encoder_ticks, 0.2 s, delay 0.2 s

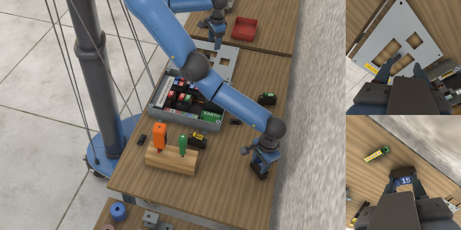R joints 34 37 37 0 -74 -59, 535 -519 59, 0 0 -100, 42 -91 0, 43. L joints -16 2 101 0 -104 32, 435 117 123, 0 0 -100, 29 -96 0, 60. Torso joints 845. Base. Camera 189 -1118 1102, 2 63 -78, 100 -4 0
2431,2472,2473,2047,1202,1382,43,1872,2073,3202,2048,870,2416,60,845,0,0,2048

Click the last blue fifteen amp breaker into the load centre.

2409,2333,2769,2048,1046,1232,34,1872,2072,3203,2048,870,2415,60,845,0,0,2048
